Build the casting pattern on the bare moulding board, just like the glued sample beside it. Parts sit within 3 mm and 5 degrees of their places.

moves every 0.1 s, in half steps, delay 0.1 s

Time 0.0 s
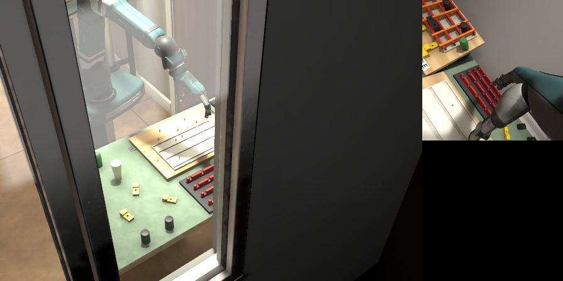C541 R488761597500600500579500439096t515488623i521606624m504606625e394691664

hold
Rm500498500
Ri498500500m500481499
Ri496500500m500456485
Ri495500500m501445462
Rm502459456
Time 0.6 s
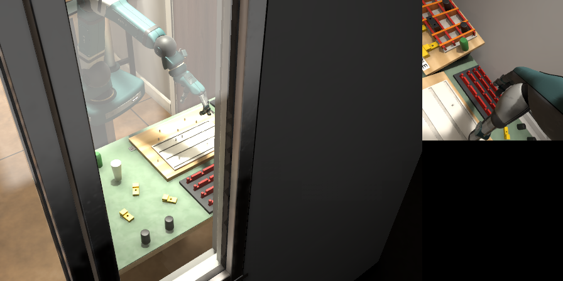C541 R488761597500600500579500439085t515488623i518605624m504572617e394691664

Ri498500500m502483469
hold
Rm500499494
Rm500500496
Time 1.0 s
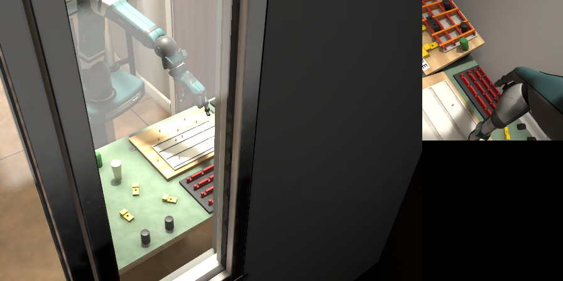C541 R488761597500600500579500439072t515488623i516605624m506544578e394691664

R500498500m500500497
R500492500e500492500
R500486500e500484500
R500478500e500476500
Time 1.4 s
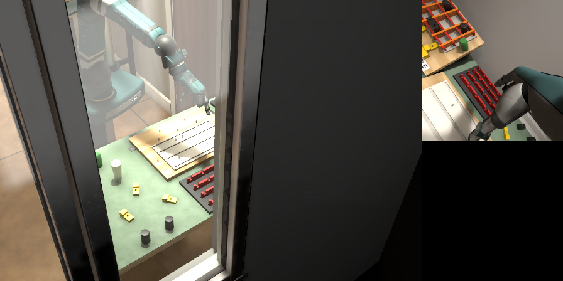C541 R488759597500600500579500439072t515488623i516605624m506544575e394689664

R500472500e500470500
R500464500e500464500
R500458500e500460500
R500452500e499458501
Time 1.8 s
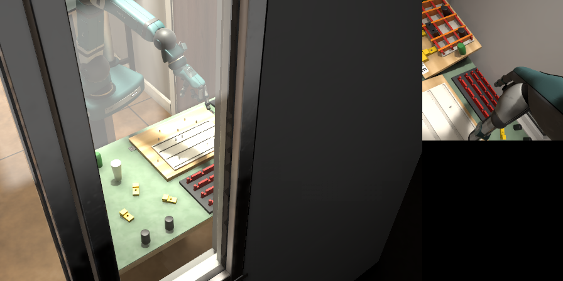C541 R488753597500600500579500439072t515488623i516605624m506544575e394684664

R500448500e499458501
R500452500e499458501
R500458500e500458500
R500456500e500458500
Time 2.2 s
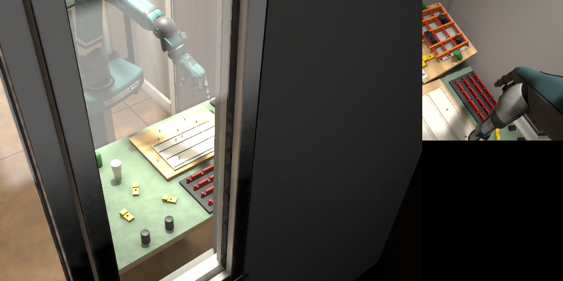C541 R488741597500600500579500439072t515488623i516605624m506544575e394673665

R500460500e500458500
R500460500e500458500
R500458500e500458500
R500458500e500458500
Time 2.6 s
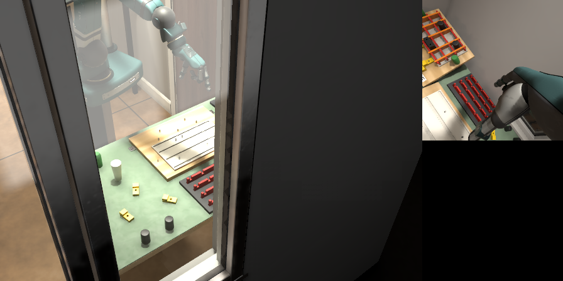C541 R488732597500600500579500439072t515488623i516605624m506544575e394664665

R500458500e500458500
R500458500e500458500
R499460499e500458500
R499456499e500458500
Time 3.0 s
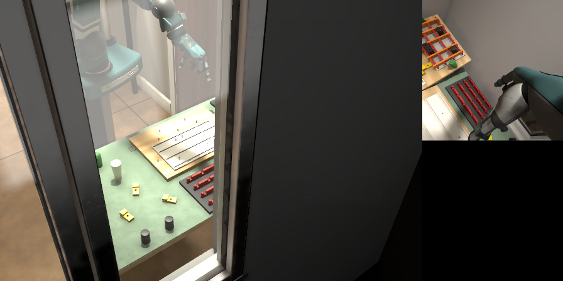C541 R488723597500600500579500439072t515488623i516605624m506544575e394655665

R500458500e500458500
R500458500e500458500
R500460500e500458500
R500456500e500458500
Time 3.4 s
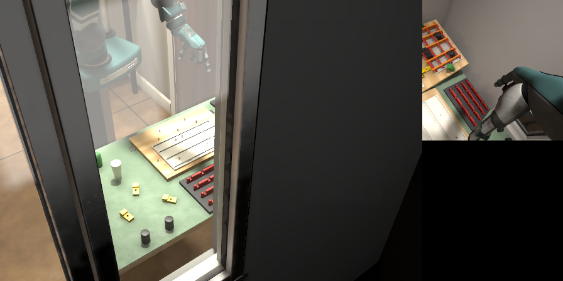C541 R488715597500600500579500439072t515488623i516605624m506544575e394649665

R500458500e500458500
R500458500e500458500
R500458500e500458500
R500458500e500458500
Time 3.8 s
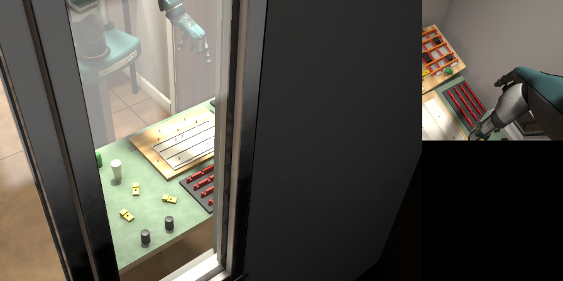C541 R488705597500600500579500439072t515488623i516605624m506544575e394637665

R500460500e500458500
R500458500e500458500
R500458500e500458500
R500456500e500458500
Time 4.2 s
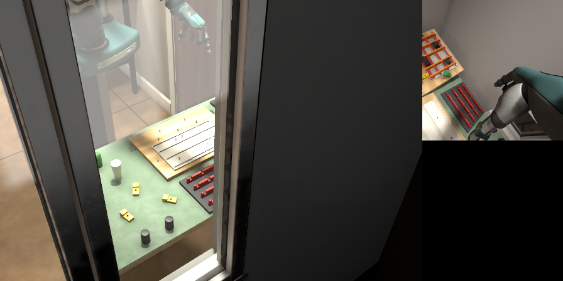C541 R488698597500600500579500439072t515488623i516605624m506544575e394631665

R500458500e500458500
R500460500e500458500
R500460500e500458500
R500458500e500458500
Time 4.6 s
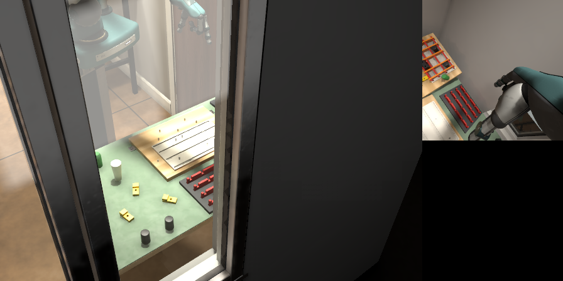C541 R488688597500600500579500439072t515488623i516605624m506544575e394619665

R500458500e500458500
R500458500e500458500
R500458500e500458500
R500458500e500458500
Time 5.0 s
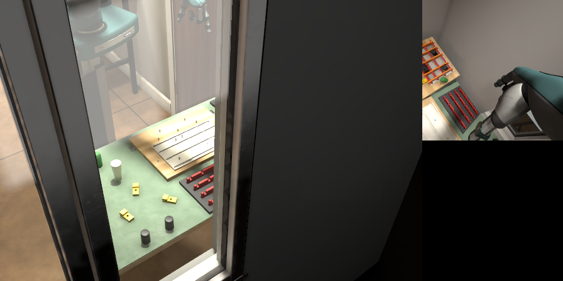C541 R488680597500600500579500439072t515488623i516605624m506544575e394613665

R500464500e500458500
R500470500e501458499
R500478500e501468499
R499486499e500482500
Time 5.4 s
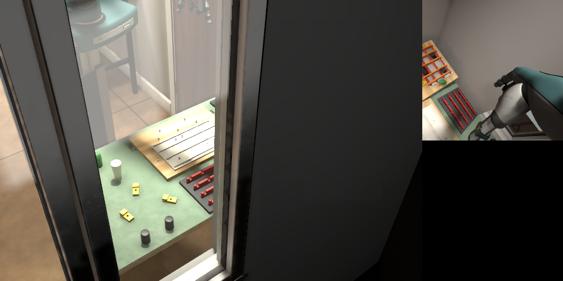C541 R488672597500600500579500439072t515488623i516605624m506544575e394604665

R499492499e500494500
hold
hold
hold
B501500502
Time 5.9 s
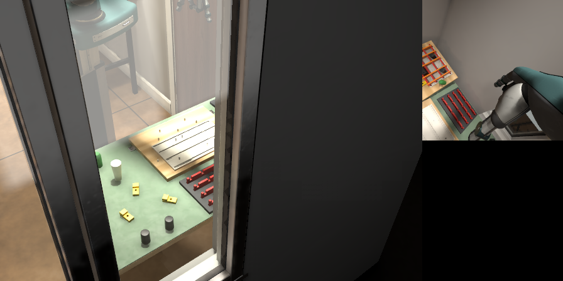C541 R488671596500600500579500439072t515488623i516605624m506544575e394601664

B503500513
B508500532
R503500503 B512501549
B515501559
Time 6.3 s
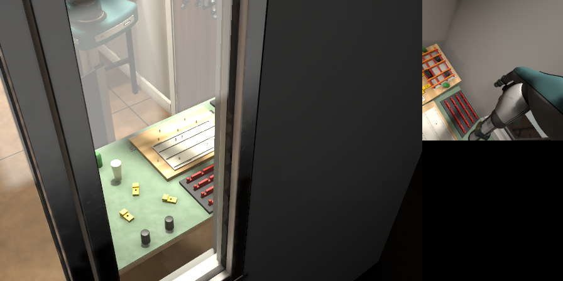C541 R496671605500600500584500446072t515488623i516605624m506544575e397601664

B515501560
B513501553
B510500540
B505500521
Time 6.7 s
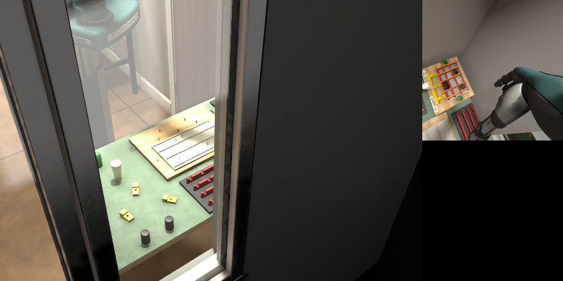C541 R510671620500600500591500458072t515488623i516605624m506544575e403601665

hold
R499498499
hold
hold
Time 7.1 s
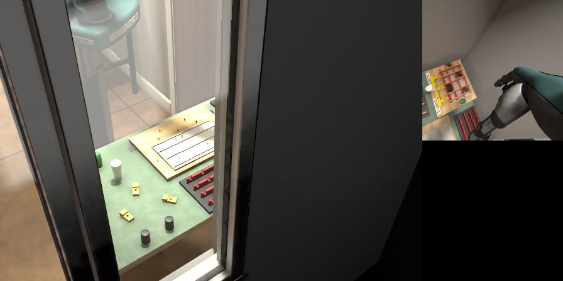C541 R512671623500600500592500460072t515488623i516605624m506544575e405601665

hold
hold
R484520487500504500500t500502501i500498501
R472544475500508500500t500512501i500489501
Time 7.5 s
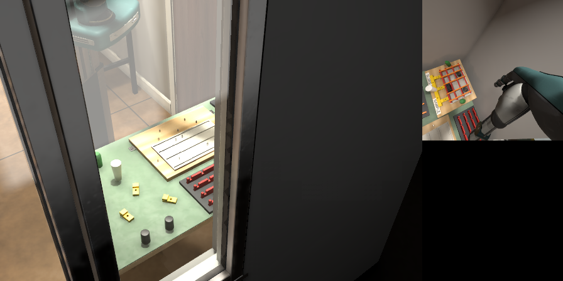C541 R511673622500600500591500459071t515488623i516605624m506544575e404601665

R459566462500514500500i500489501
R450578454501516499500t500512501i500486501
R444584448500518500500t500507499i499489500
R443586447500518500500t500506499i500495500
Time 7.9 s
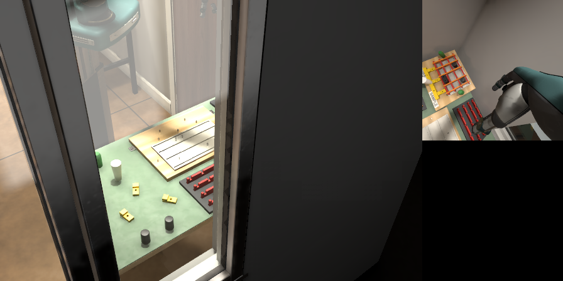C541 R502688613500600501586500449048t515502625i515588626m506544575e404601664

R444586448500518500500t500503500i500496500
R444586448500518500500t500504500
R443584447500518500500t500503500
R442584445500520500500
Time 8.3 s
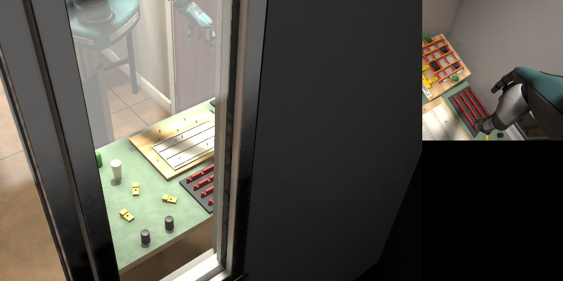C541 R491707603501600501579500438042t515507625i515585626m506544575e408602660

R442586445500520500500t500501500i500498500
R443586447500520500500t500509499i500489499m500500498
R443586447500520500500t500503500i500497500m500500499
R442586445499520499500t500499500i500503500
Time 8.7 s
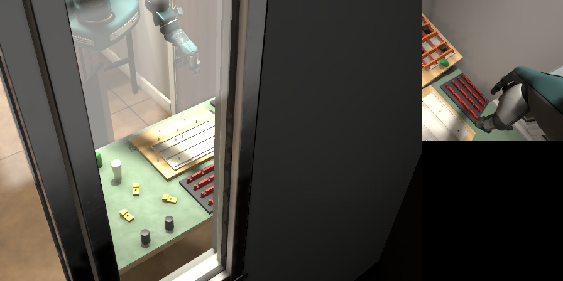C541 R481723593501600502570501429034t515512624i515578625m506544574e413604653

R442584445499518499500t500497500m500500501
R442584445500518500500
R442586448500520500500
R442586448500520500500
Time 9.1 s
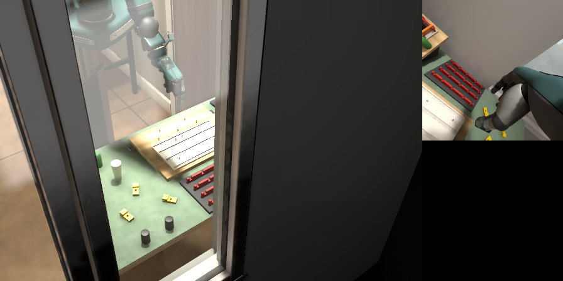C541 R470741583502600502559501419039t515510624i515584625m506544574e420611639

R442586445499520499500
R442586445499518499500
R442586448500518500500
R442586448500518500500
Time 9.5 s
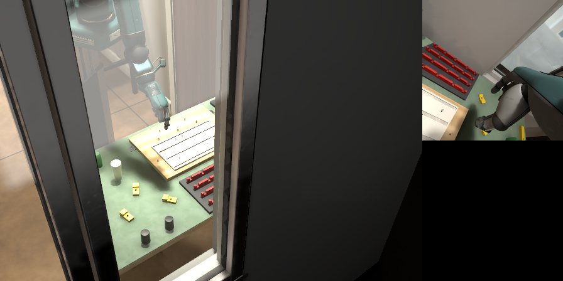C541 R457761571503600502546501411039t515510624i515584625m506544574e425625618

R442586448499518499500
R443586449499518499500
R443588449500516500500
R445588451500516500500
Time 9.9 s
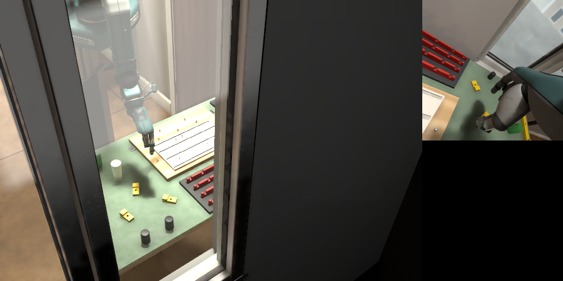C541 R446780560503600502534501406039t515510624i515584625m506544574e423641603

R446588452499516499500
R449588455499514499500
R460576463499512499500
R472560475
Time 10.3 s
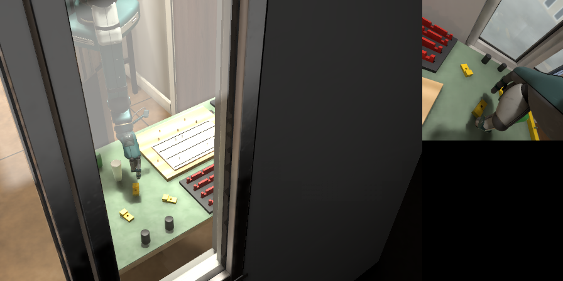C541 R437796552504600502524501403039t515510624i515584625m506544574e420655594

R484532487499504501500
R493510496
hold
hold
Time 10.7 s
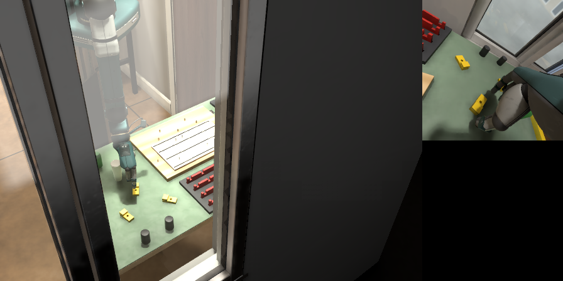C541 R434802549504600501522500402039t515510624i515584625m506544574e418663591

R503510491500508494500
R504520484503516489500
R506532483501516487500
R503540489501512490500
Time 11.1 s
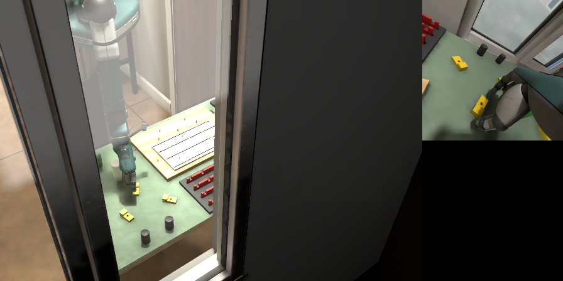C541 R435806547510599502514500401039t515510624i515584625m506544574e418667589

R501536493500508494500
R500526497
R500514500
hold
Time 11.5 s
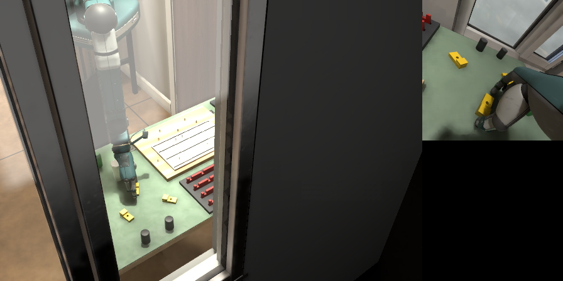C541 R435812546513599501510500401039t515510624i515584625m506544574e418673588

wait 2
Rt500506500i500495500
hold
Ri500495500
Rt500504500i500495500
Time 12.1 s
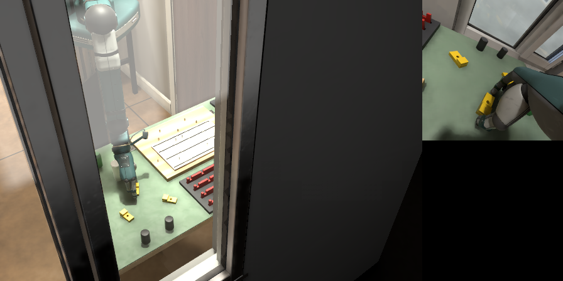C541 R435812546513599501510500401033t515514624i515580626m506544574e418673588

Rt500503500i500495500
Rt500503500i500495500
Rt500502500i500497500m500500499
Rt500503499m500500497
R500490500t500505499i500495499
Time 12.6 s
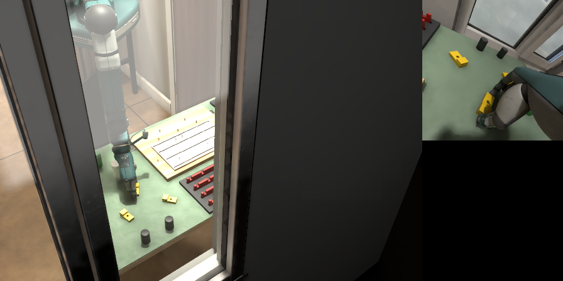C541 R435812546513599501510500401029t515516624i515576626m506544574e418673588

R500474500m500500497
R504458516500496500500m500500497
R512446542500492503500
R517452571500488503500
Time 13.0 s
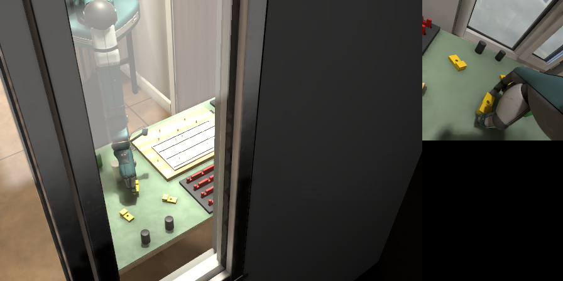C541 R436805548513599501512500401028t515516624i515575625m506544570e419665590

R523470590500484503500
R526486599499480504500
R528494600499480504500
R528496603501478504500
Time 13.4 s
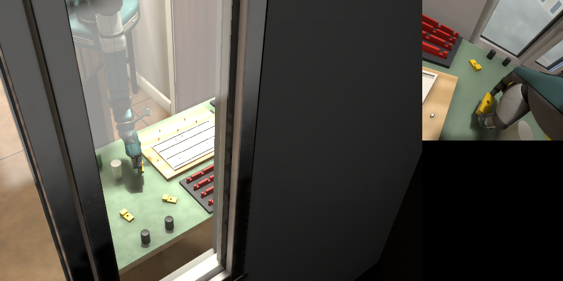C541 R440799567510600501524499403028t515516624i515575625m506544569e425659594

R529496604501476504500
R530496603500476503500
R530498603500474503500
R529500602499472504500
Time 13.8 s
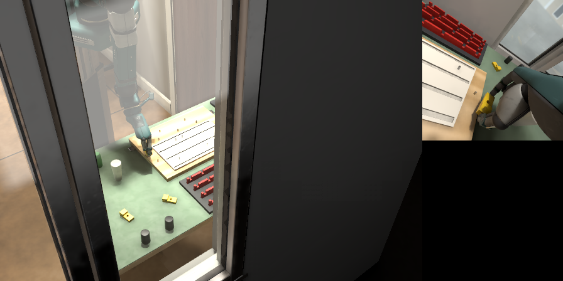C541 R444799586507600502538500408028t515516624i515575625m506544569e433659598

R528502603499470504500
R525510586499474501500
R517524559500482500500
R510526532501490501500
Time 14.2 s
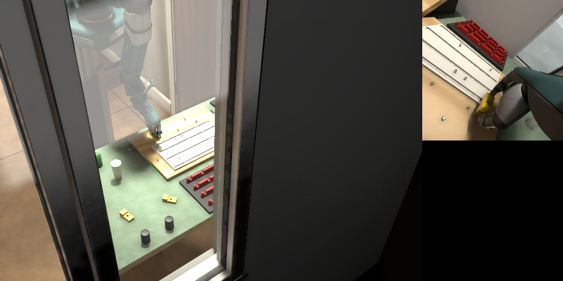C541 R449800608504600502558500418028t515516624i515575625m506544569e447666605

R506514514
R504504504
hold
R500500500500500500500
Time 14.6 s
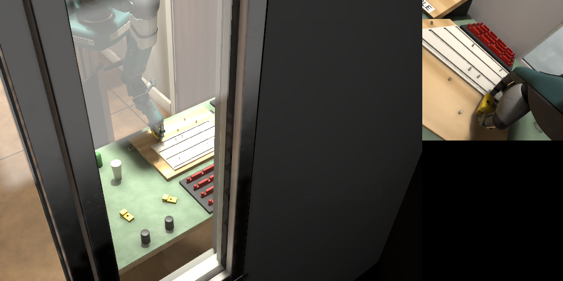C541 R450803611503600503560500420028t515516624i515575625m506544569e449668606

R500500500
R503502500499500499500
R504504501
R503508500
R501510499
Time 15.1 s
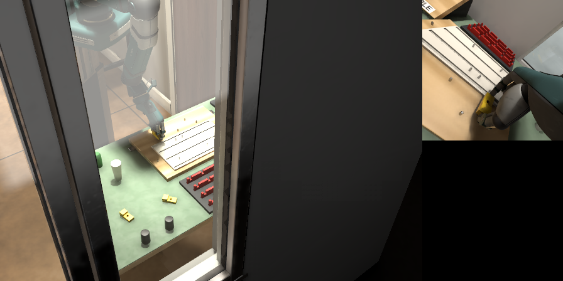C541 R451803611504600502560500420028t515516624i515575625m506544569e449669606

R500510500
R500510500
R500510500
R500508500
